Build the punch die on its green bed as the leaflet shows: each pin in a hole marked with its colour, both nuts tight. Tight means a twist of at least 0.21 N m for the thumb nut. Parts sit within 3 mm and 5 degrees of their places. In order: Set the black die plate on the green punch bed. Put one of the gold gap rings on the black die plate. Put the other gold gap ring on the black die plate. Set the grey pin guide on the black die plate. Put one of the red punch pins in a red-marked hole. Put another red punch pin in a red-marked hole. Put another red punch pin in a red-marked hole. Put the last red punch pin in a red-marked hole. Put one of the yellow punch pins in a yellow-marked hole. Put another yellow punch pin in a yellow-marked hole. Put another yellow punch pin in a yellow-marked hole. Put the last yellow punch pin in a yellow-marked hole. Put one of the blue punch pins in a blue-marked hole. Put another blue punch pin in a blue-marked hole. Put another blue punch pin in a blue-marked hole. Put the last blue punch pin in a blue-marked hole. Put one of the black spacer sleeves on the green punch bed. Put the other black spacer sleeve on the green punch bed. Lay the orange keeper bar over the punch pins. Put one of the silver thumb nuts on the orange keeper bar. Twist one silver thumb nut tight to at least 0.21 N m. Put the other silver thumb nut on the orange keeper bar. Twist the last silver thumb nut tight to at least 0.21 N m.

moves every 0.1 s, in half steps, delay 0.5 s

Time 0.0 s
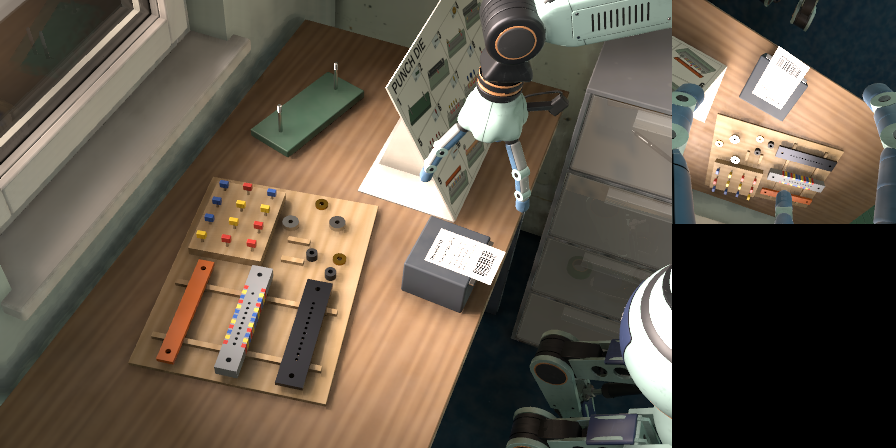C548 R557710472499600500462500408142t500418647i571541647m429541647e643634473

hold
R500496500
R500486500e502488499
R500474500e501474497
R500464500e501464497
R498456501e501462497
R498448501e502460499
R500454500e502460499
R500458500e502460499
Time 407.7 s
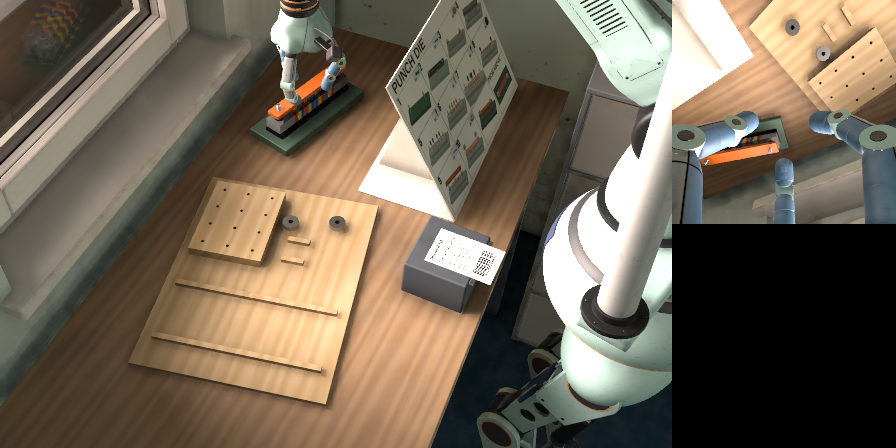C548 R491719525503600500401503484051t500466647i529517646m471517646e561617497

R525618488499466501500
R521608501499472501500
R516594510499478501500
R512572514501484501500
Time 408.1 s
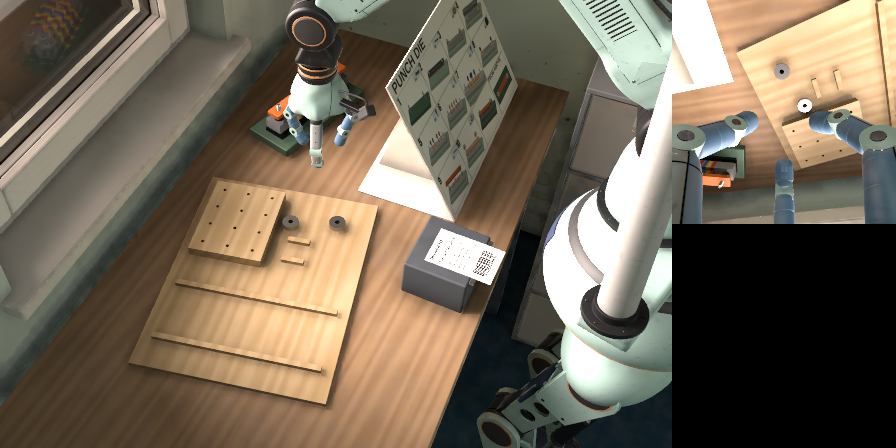C548 R498735505501600500412501453051t500466647i529517646m471517646e561616490

R507546513501490501500
R504522504
hold
hold
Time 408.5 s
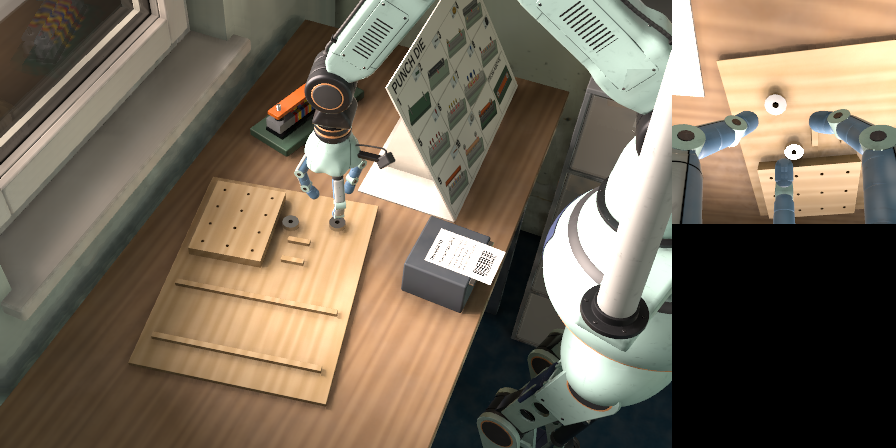C548 R503760502500600500427500432051t500466647i529517646m471517646e551626492

hold
R497510500t500505500i496498500m504498500
R496518499
R497520500t500505500
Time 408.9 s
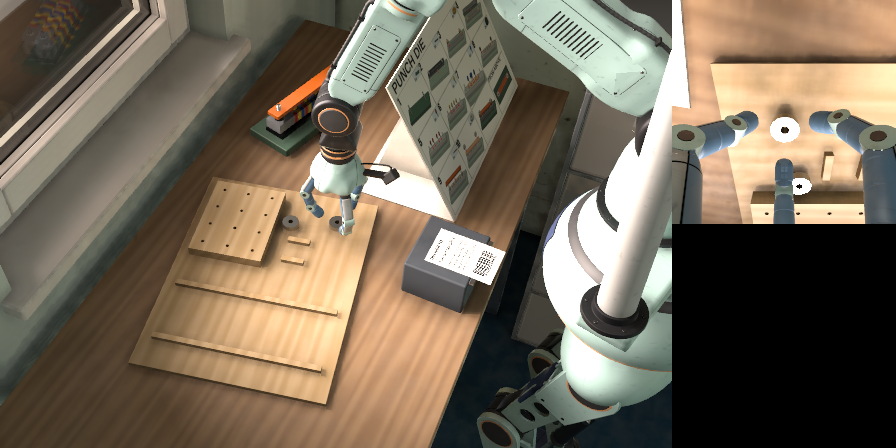C548 R505772504500600500433500426051t500466647i529517646m471517646e546634495

R497516500t500507497i491495497m508495497
R500514500t500501500i499500500m500499500
R500510500i500500501m499500501
hold
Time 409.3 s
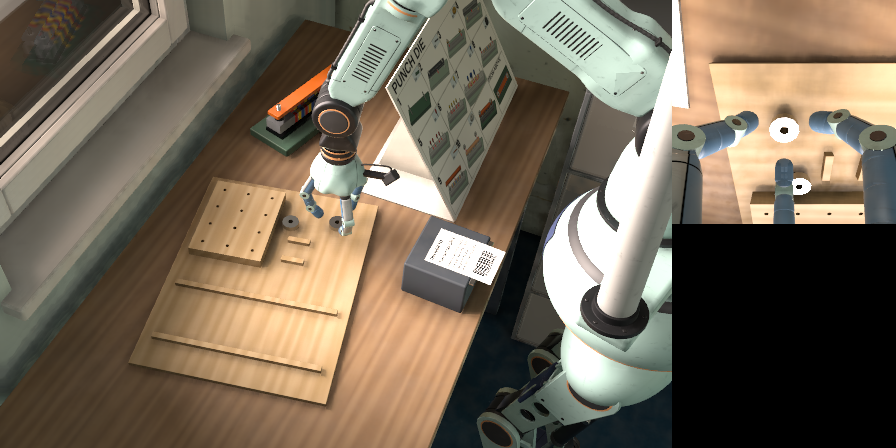C548 R504772504500600500433500426050t500467647i529516646m472517646e546634495

R500502500
hold
Ri502501501
Rt500504500i497498500m503499500
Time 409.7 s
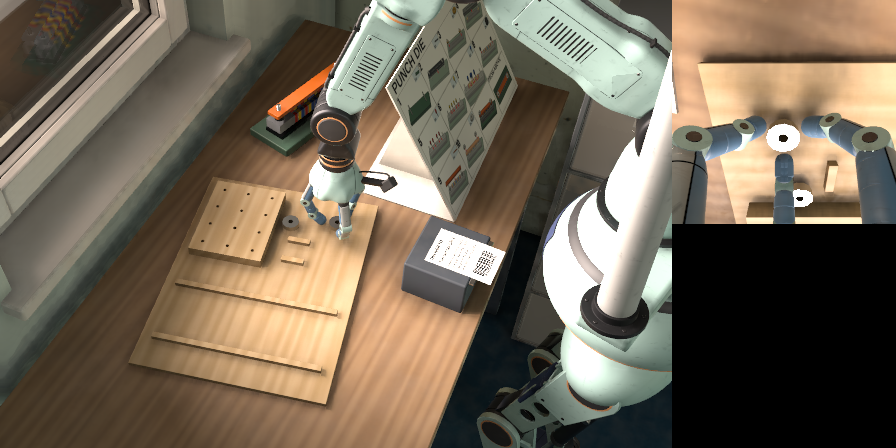C548 R504776504500600500433500426035t500474645i522513645m478513645e544637495

Rt500505500
Ri496498500m504498500
Rt500505500i496498500
Rt500505500i496498500m503498500
Rt500505500i496498500m503498500
Rt500503500i499499500m503498500
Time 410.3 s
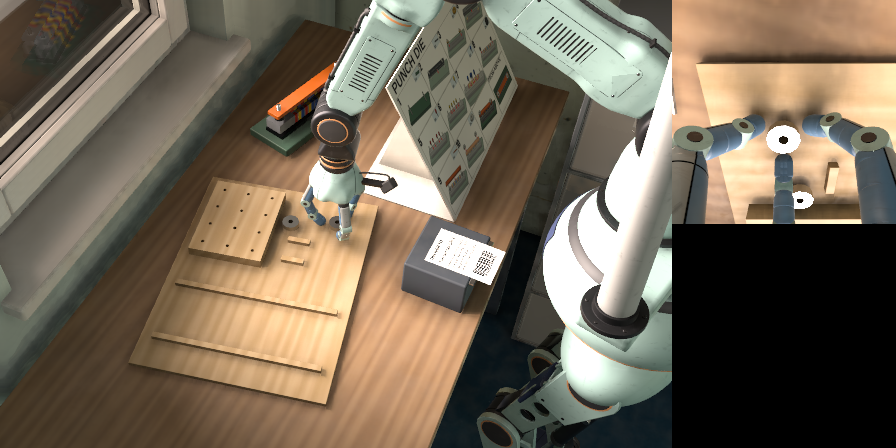C548 R504776504500600500433500426037t500474647i523513646m477513646e544637495

Rt500499500i501500500m503498501
Rt500503499i497498499m502499499
R499502499t500507497i492495497m506496497
R494488497500498500500t500512495i486492494m511494494
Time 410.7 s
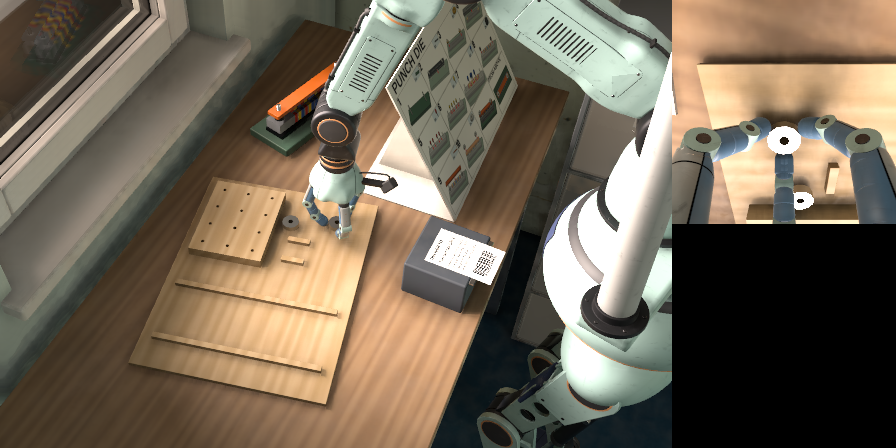C548 R504776504500600500433500426028t500479647i519512647m481511646e544637495

R484468496500494500500t500512495i486492493m512493494
R462452497500484500500
R438444501499472499500m512493494
R417440517499460499500
R410440536499450501500
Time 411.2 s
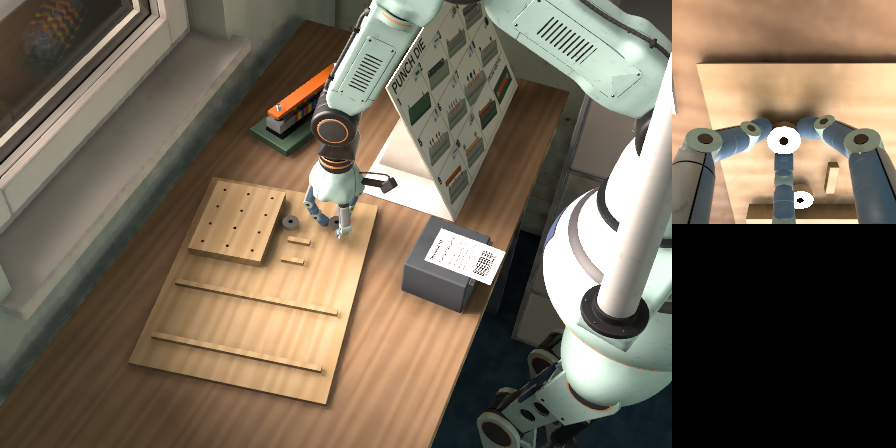C548 R504776504500600500433500426025t500479647i518511646m482510646e544637495

R411446558499444501500
R418454577500440500500
R427464591500438500500
R437472600500436503500
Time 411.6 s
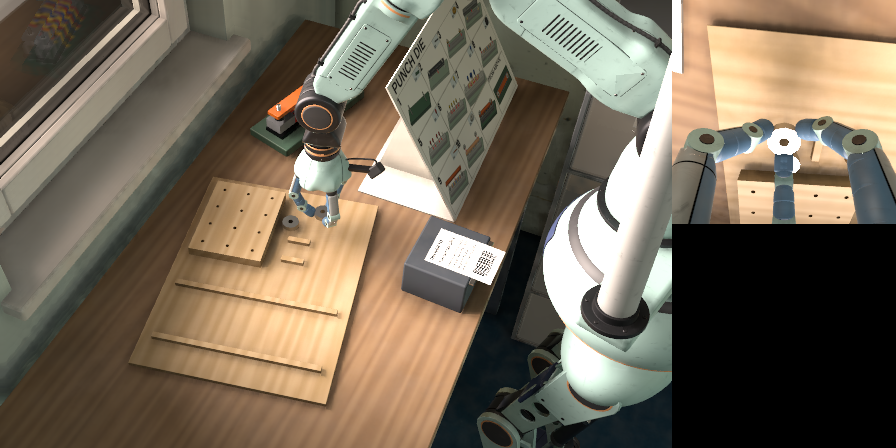C548 R496767503500600500442500418023t500481646i517510646m483510646e545634493

R451480609500436503500
R463486614501438501500
R481494618501442501500
R498502617499444501500
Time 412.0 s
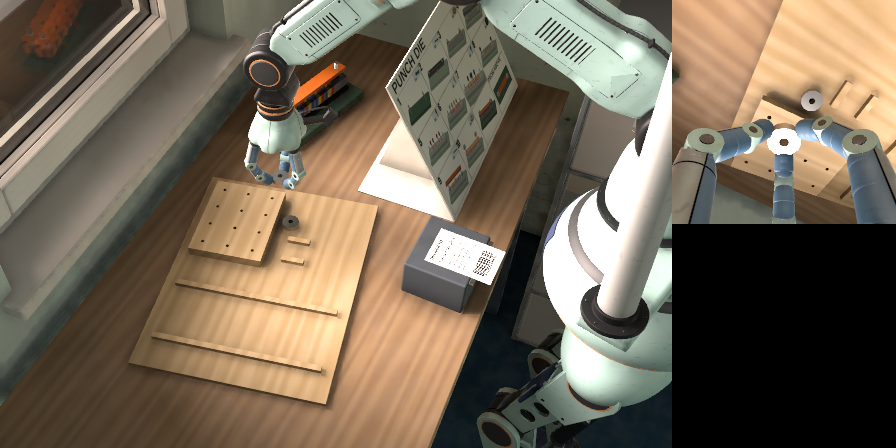C548 R477755515501600500479500402023t500481646i517510646m483510646e543640497

R522508601499454501500
R539514581501464501500
R542512551503474503500
R537510527501484501500
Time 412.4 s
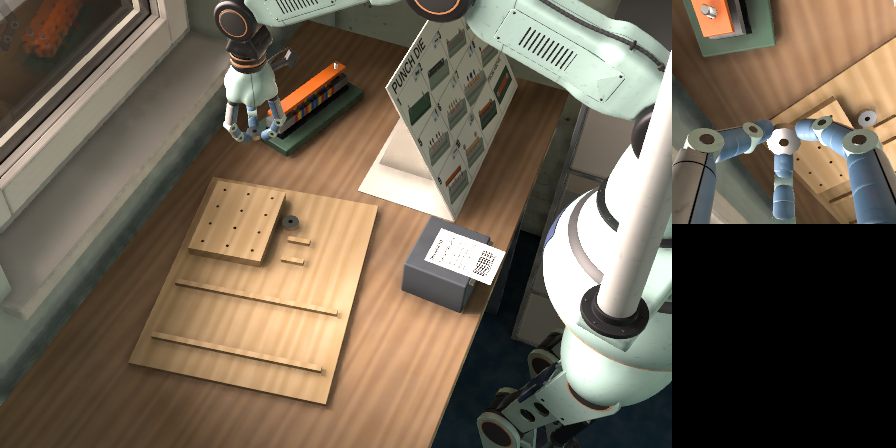C548 R466750538500600500526500403023t500481646i517510646m483510646e540654507

R521504512
R506502503500498500500
hold
hold
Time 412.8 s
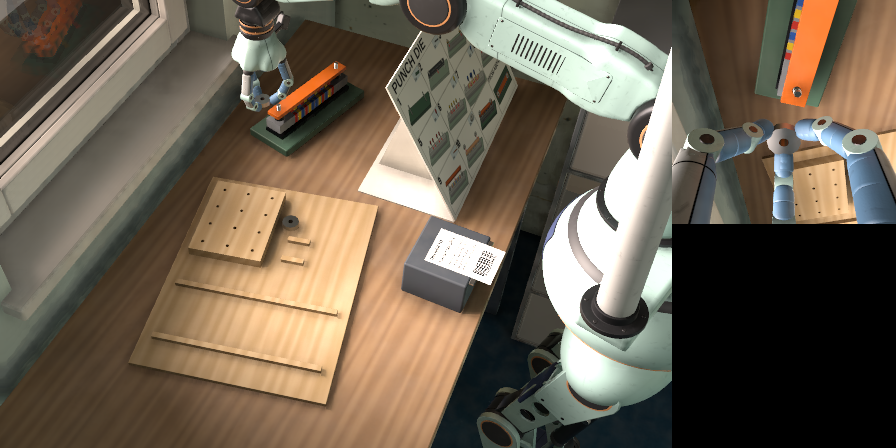C548 R469751558500600499555499417023t500481646i517510646m483510646e542666519

hold
R503500503i488493494m513492493
R504502504
R503506503
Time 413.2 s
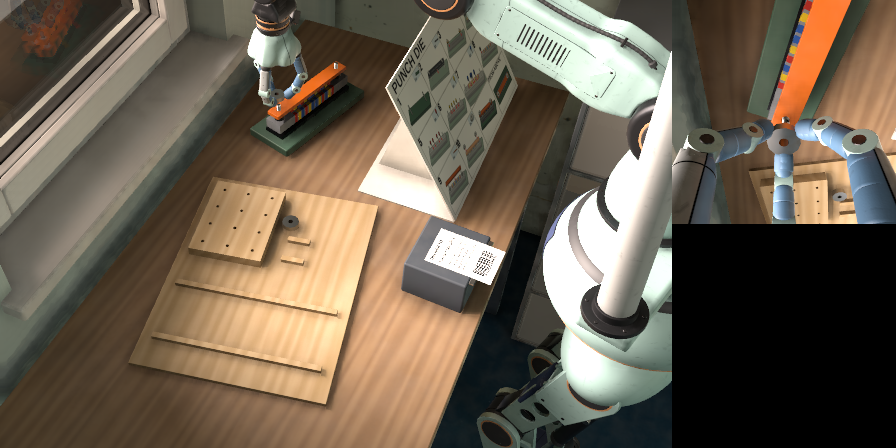C548 R475753564500600500564500423023t500481646i517510646m483510646e545662521

R501510501
R500512500
R500510500
R500510500
R500510500
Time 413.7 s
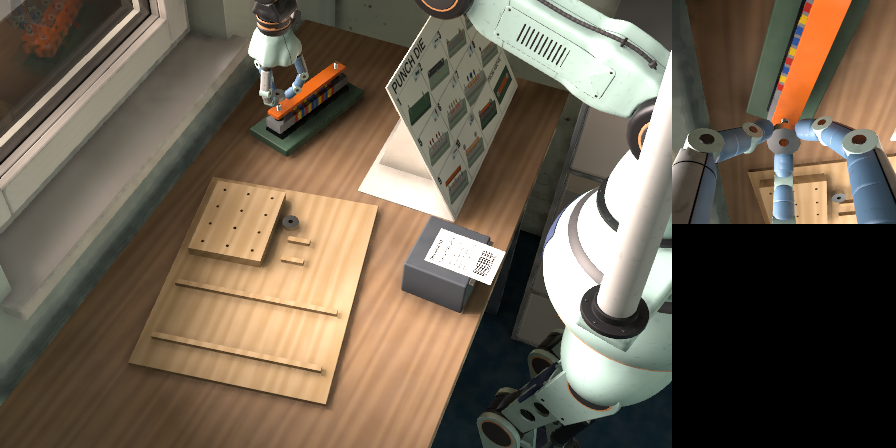C548 R475753564500600500564500423023t500481646i517510646m483510646e545661521

R500512500
R501514499
R500498500
hold
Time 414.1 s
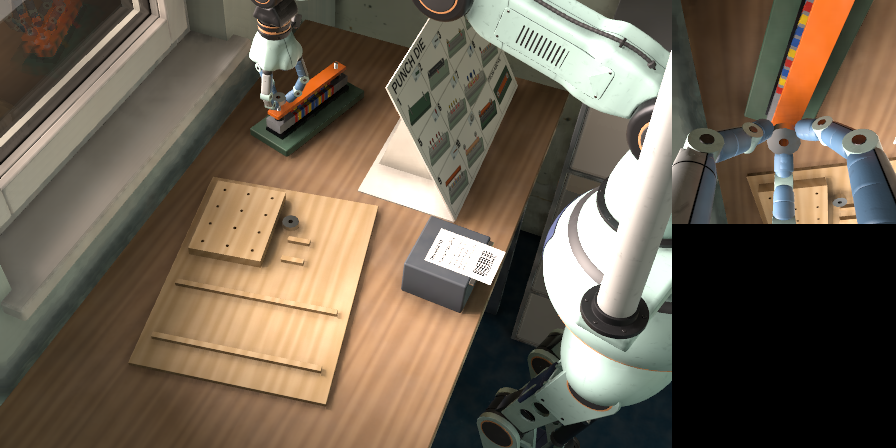C548 R476756564500600500564500423023t500481646i517510646m483510646e545663521

hold
Ri488495495
hold
hold
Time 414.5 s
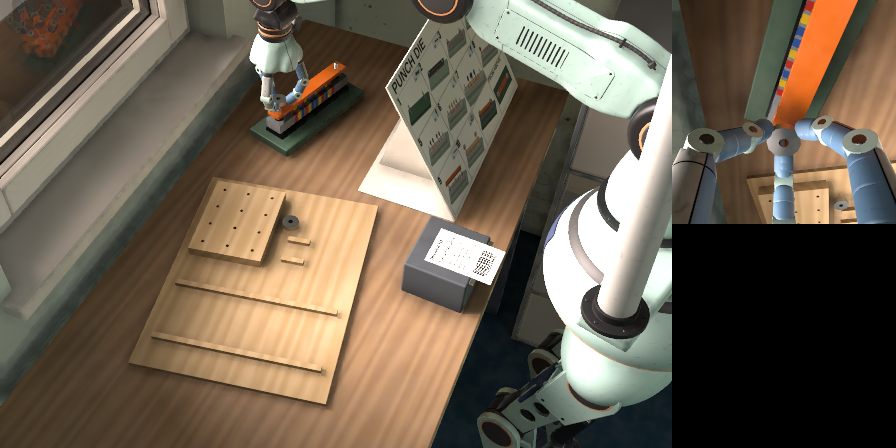C548 R476757564499600500564500423023t500481646i517510646m483510645e544663521

R501498499
R504496498
hold
hold
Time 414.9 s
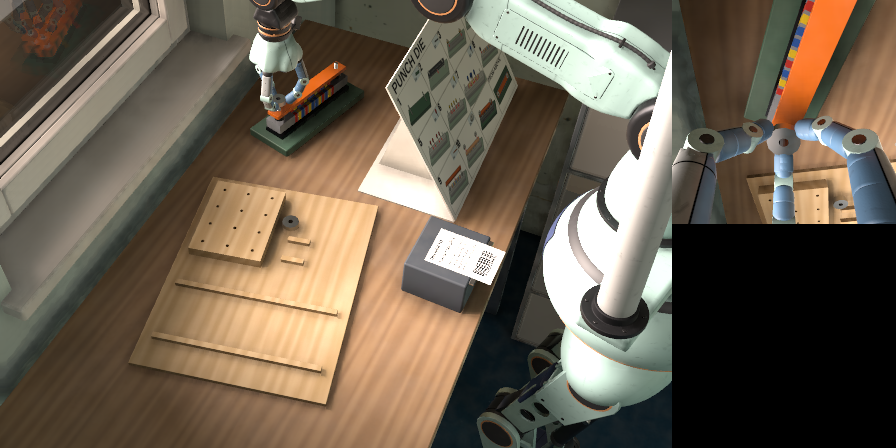C548 R476756564500600500564500423023t500481646i517510646m483510645e544663521

hold
hold
R500504500
R500510500
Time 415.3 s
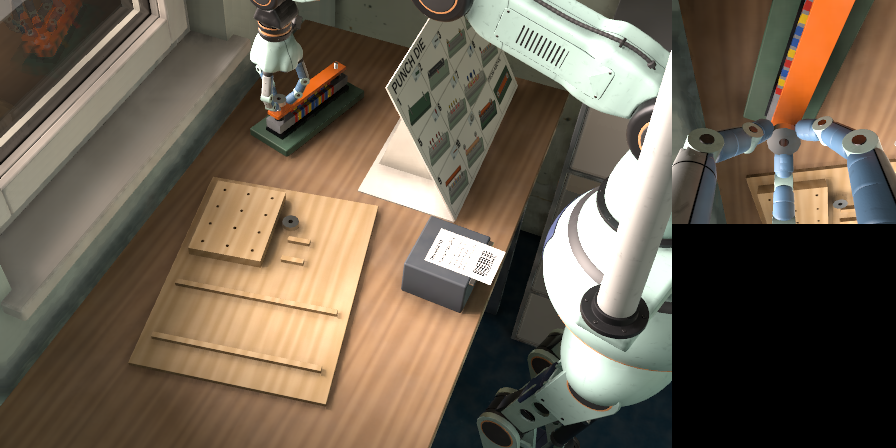C548 R476756564500600500564500423023t500481646i517510646m483510646e545662521

R500512500
R500498500i487493494
hold
hold
hold
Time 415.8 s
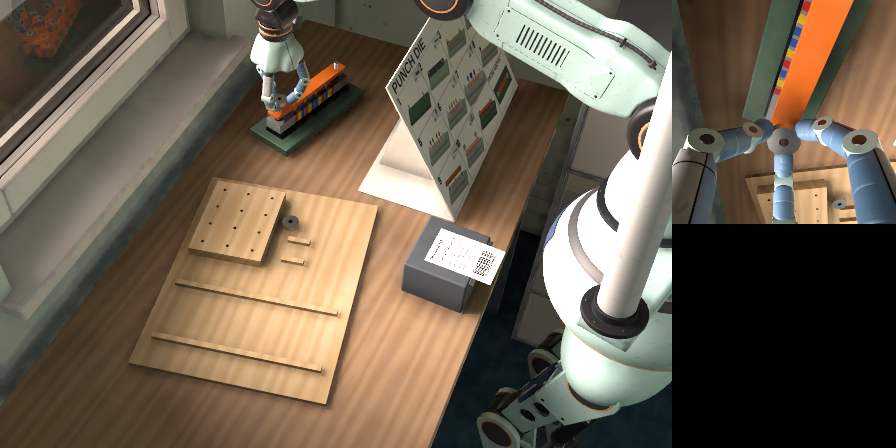C548 R476756564500600500564500423023t500481646i517510646m483510646e545662521

hold
hold
R500492500
R500484500501500499500
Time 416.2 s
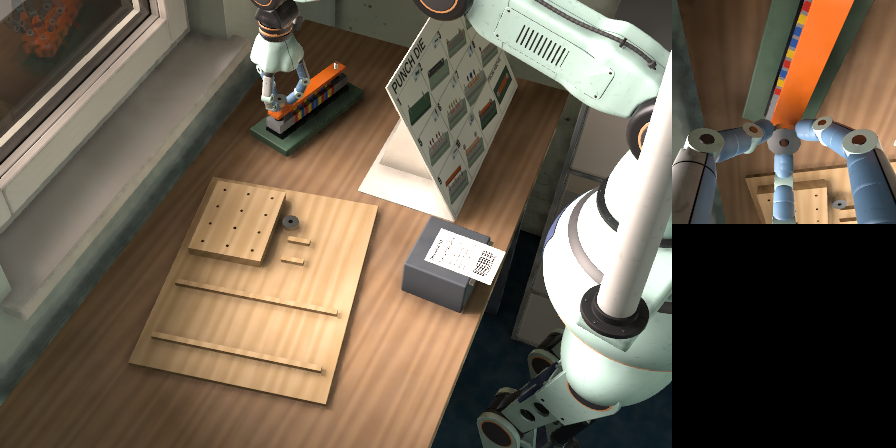C548 R476756564500600500564500423023t500481646i517510646m482510646e545662521

R500486500
hold
hold
hold
R497500500
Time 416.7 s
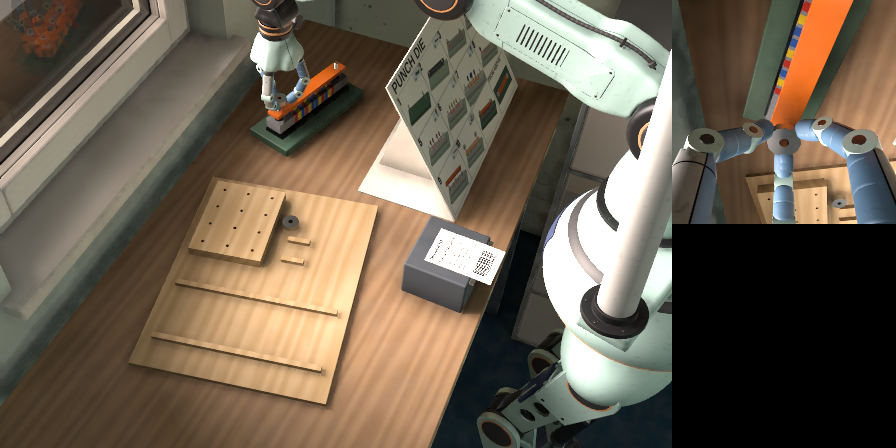C548 R476755564500600500564500423023t500481646i517510646m482510646e545662521

R494502500
R497506500
R500508500
R500510500
R500512500
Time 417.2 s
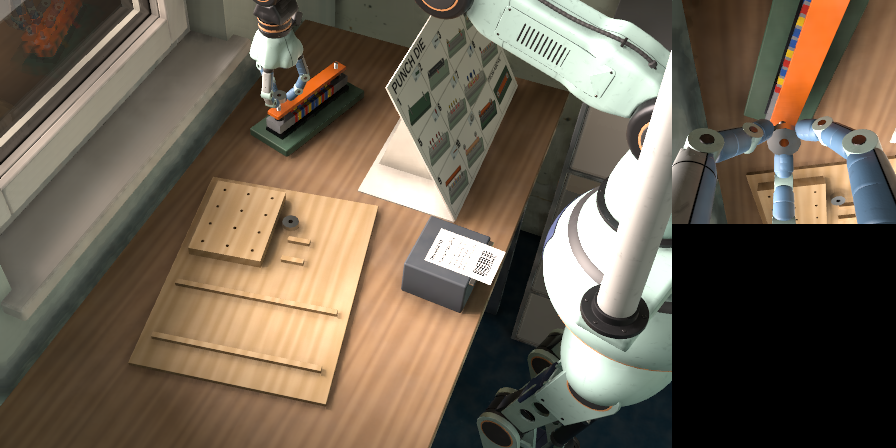C548 R476754564500600500564500423023t500481646i517510646m482510646e545661521

R500512500
R500510500
R500498500
hold
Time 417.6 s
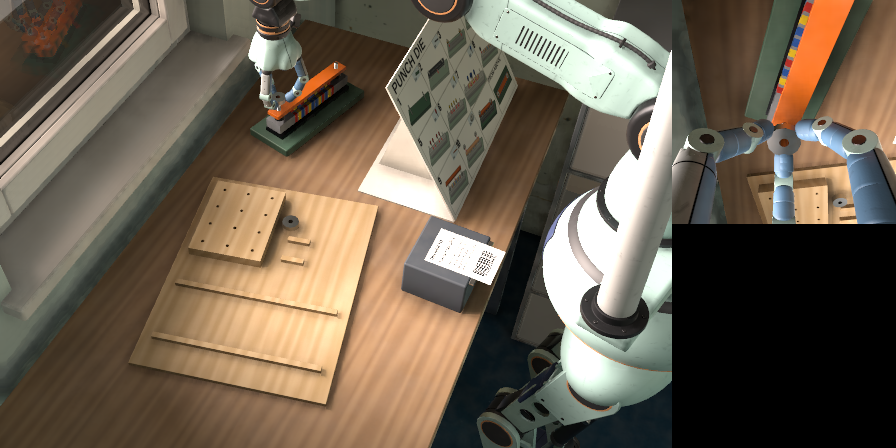C548 R475755564500600500564500423023t500481646i517510646m482510646e544663521

hold
hold
hold
hold
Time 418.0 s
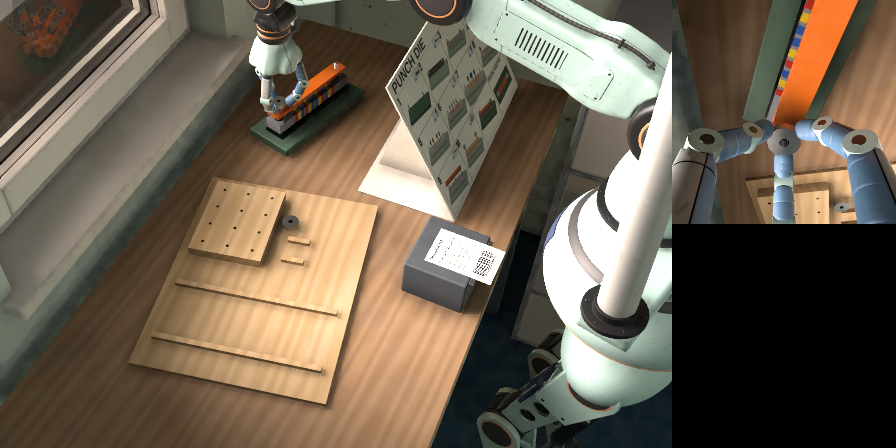C548 R475758564500600500564500423023t500481646i517510646m482510646e544664521

R500502497
R498502496500500503500
R501502496
R504500498
R506500503
R504500504
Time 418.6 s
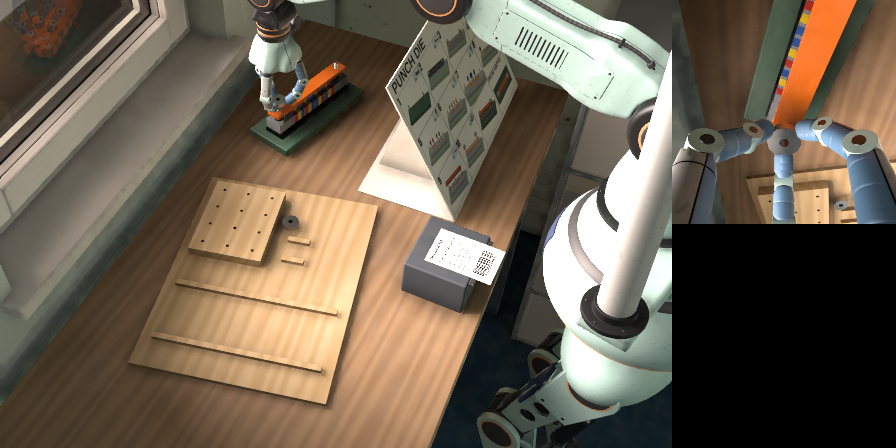C548 R475757564500600500564500423023t500481646i517511646m482510646e544664521

R502500507
R499500507
R494500506
R493500504
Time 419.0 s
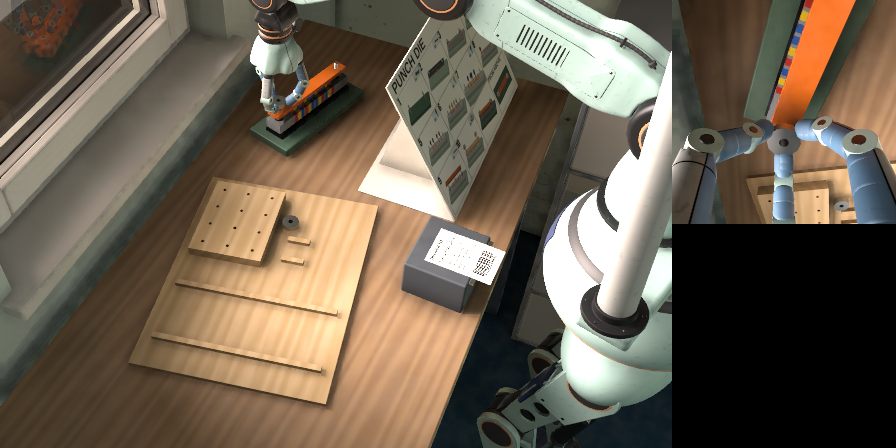C548 R476757564499600500564501423023t500481646i517510646m482510646e545662521

R494500500
R494500497t499508496m514492493
R497500494
R500500494500500500500
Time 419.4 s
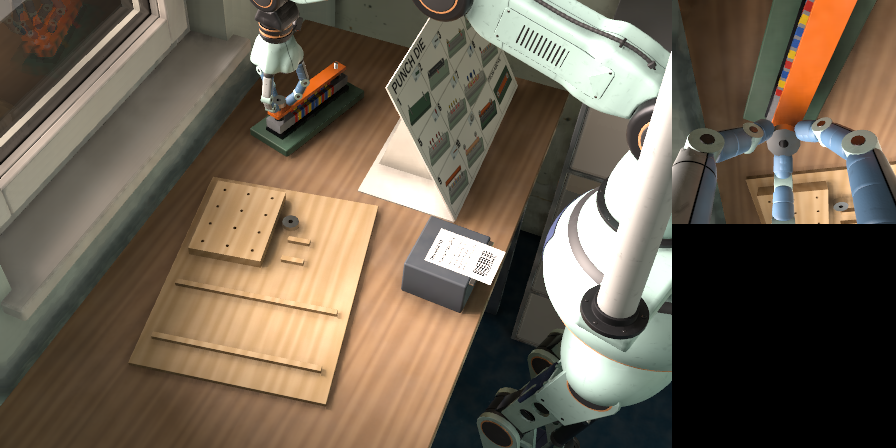C548 R476757564499600500564501423023t500481646i516511646m481510646e545663521

R501500499
R500498503
R500498503
hold
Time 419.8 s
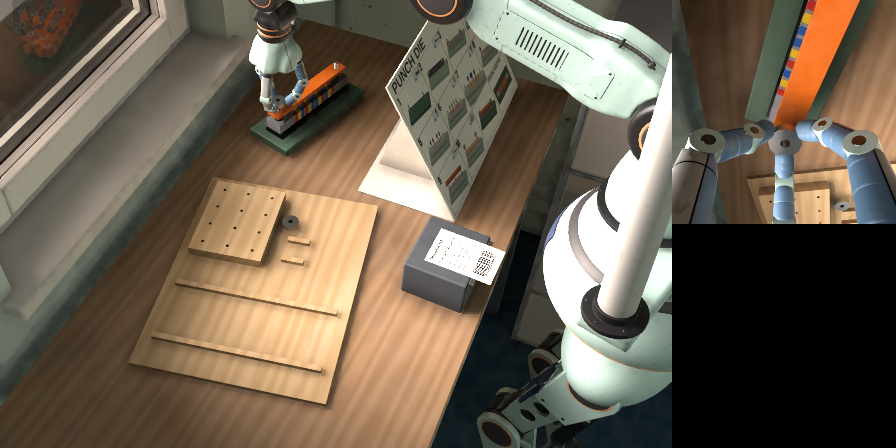C548 R475757564499600500564500423023t500482646i517511646m482511646e544664521

hold
R500502500
R500508500i487495494m514492493
R501512501
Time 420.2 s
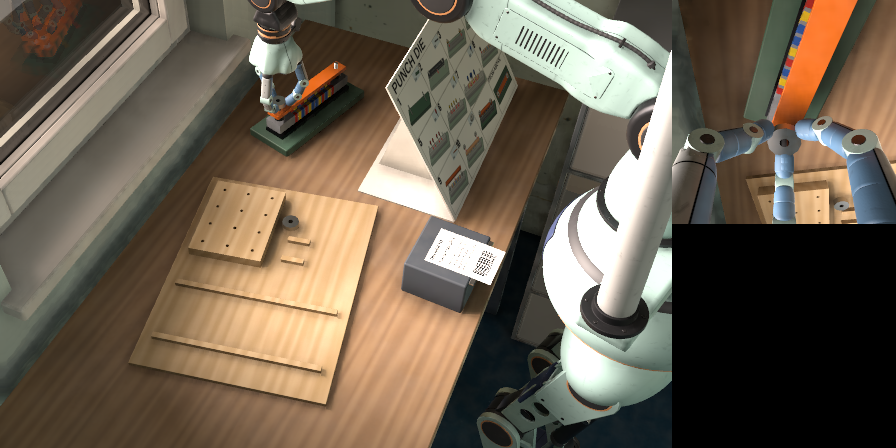C548 R475757564500600500564500423023t500481646i517510646m482511646e544663521

R501510501
hold
R500498500
hold
hold
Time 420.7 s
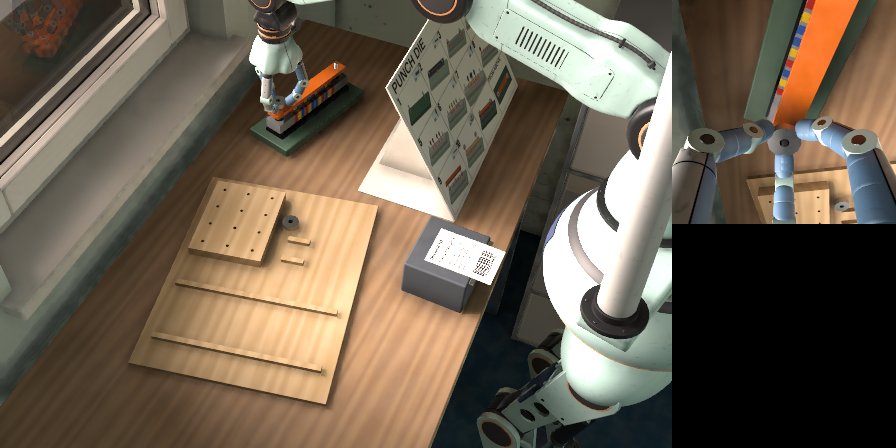C548 R475758564499600500564500423023t500481646i517510646m482511646e544664521

hold
hold
hold
R500500500500544500500t499511495i484492492m518490490
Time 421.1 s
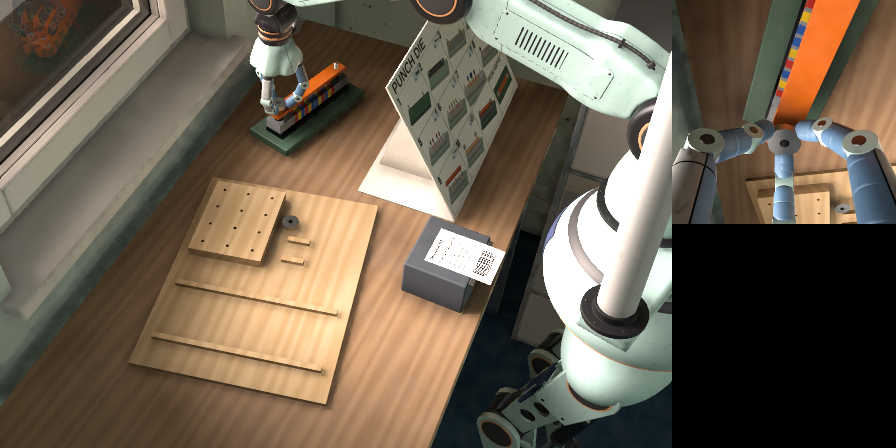C548 R475758564500600500564500423023t500482646i516511646m482511646e544664521

R500500500500586500500t499511495i484492491m518489490
R500498500500600500500t499511495i483492491
R500498500500604500500t499511495
R500500500500602500500t499511495
R501498499501604499500
R499498499501602499500
R499500499500604500500
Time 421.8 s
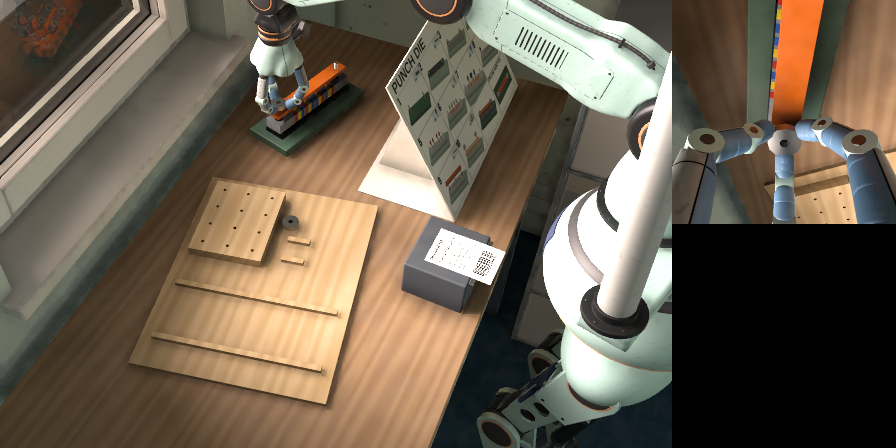C548 R476758564499600500538500407023t500482646i516511646m482511646e544664521

R499498499500604500500
R499498499500602500500
R499500499500602500500t499512495m519489489
R499500499500602500500
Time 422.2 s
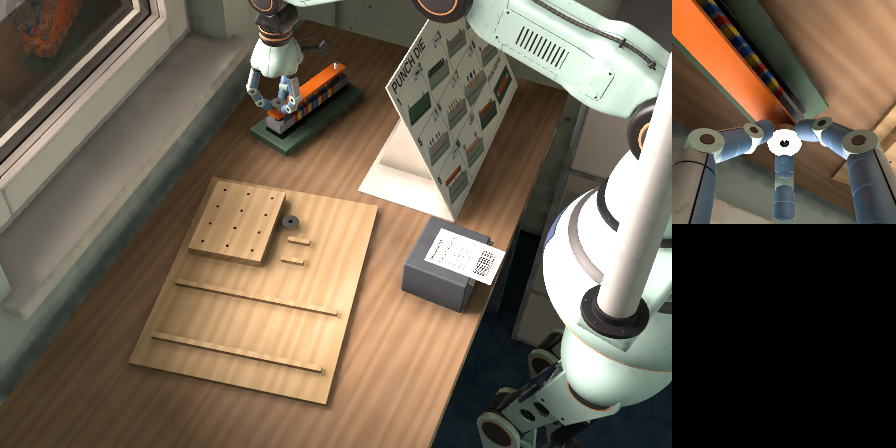C548 R476758564500600500462500407023t500482646i516510646m482511646e544663521

R499500499500602500500
R497500500500604500500
R497498500500602500500t499512495i484494492m518489490
R497498500500604500500
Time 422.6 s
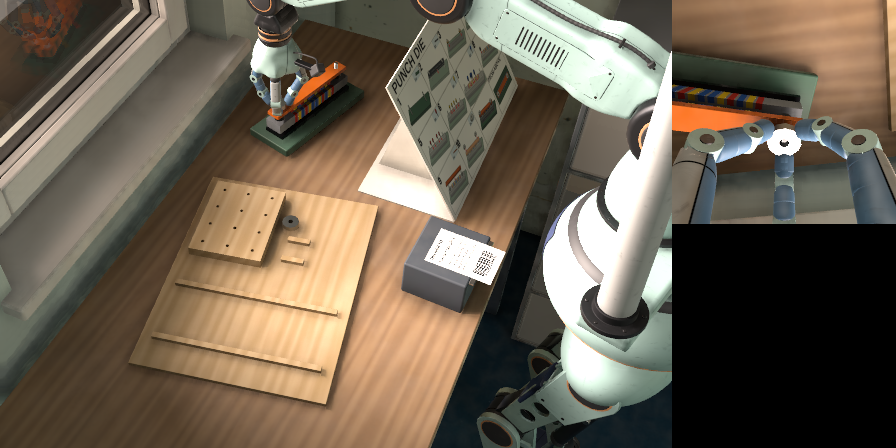C548 R476758563500600500408500460023t500481646i517510646m482510646e544663521

R497500500500604500500
R497500500500602500500
R497500500500602500500
R499500501501604499500
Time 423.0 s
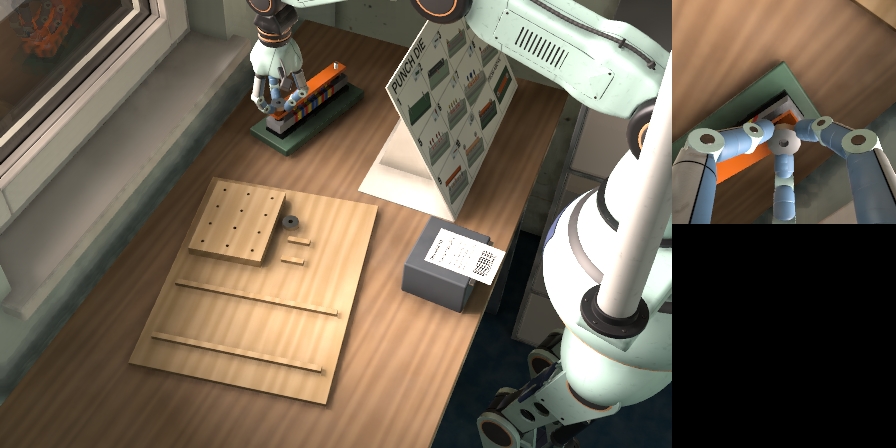C548 R475758563500600500406500535023t500481646i516510646m482510646e544664521

R499500501501604499500
R499500501501604501500
R499500501501604501500
R499500501500604500500
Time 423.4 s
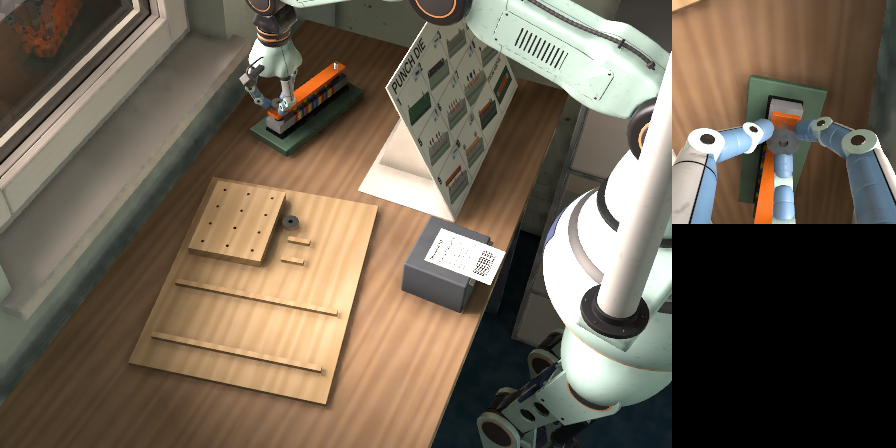C548 R475758563500600500448500586023t500481646i516510646m482510646e544664521

R499500501500604500500
R500500503500604500500
R500500503501604499500
R500500503501602499500
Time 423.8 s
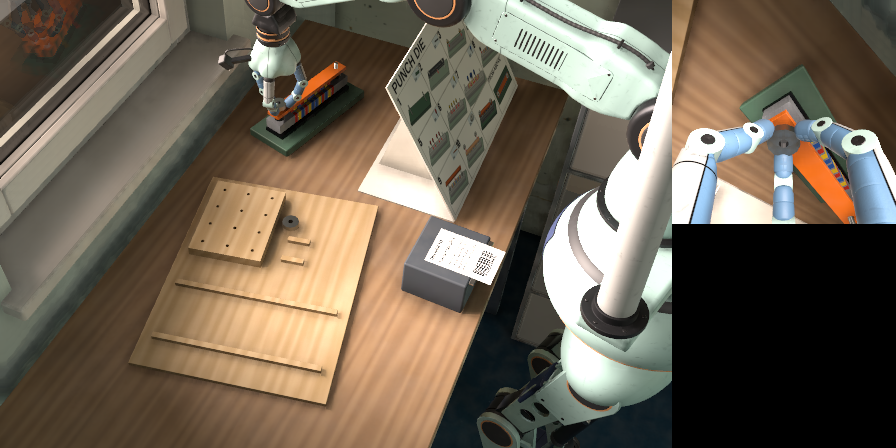C548 R475759563500600500532500595023t500481646i516510646m482510646e544665521

R500500503500602500500t499511495m519490490
R501500501500596500500
R500500500500560500500t499511495i485493493m519490489
R499500501500524500500t499511495
